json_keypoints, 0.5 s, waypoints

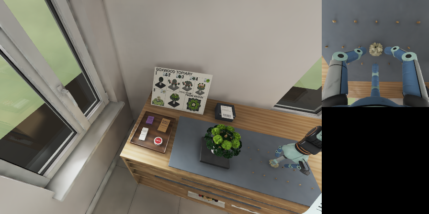R 451 -322 856, 0 0 -100, 50 87 0, 49, tips 0 -32 147, 28 17 147, -28 16 147. Base. Head 15 48. Camera 44 230 1570, 65 17 -74, 26 -97 0
{"arm": {"points": [451.3, -321.5, 976.3, 434.1, -352.0, 856.4, 468.7, -291.9, 856.2], "thumb": [0.0, -32.5, 147.0], "index": [28.4, 16.8, 147.2], "middle": [-28.2, 16.1, 146.8]}, "base": [0.0, 0.0, 0.000], "head": [0.261, 0.839]}

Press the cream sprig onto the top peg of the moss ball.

{"arm": {"points": [450.3, -320.7, 936.6, 433.0, -351.0, 816.7, 467.5, -291.2, 816.5], "thumb": [0.0, -32.6, 147.0], "index": [28.5, 16.9, 147.1], "middle": [-27.6, 16.3, 146.7]}, "base": [-0.1, 0.0, 0.000]}
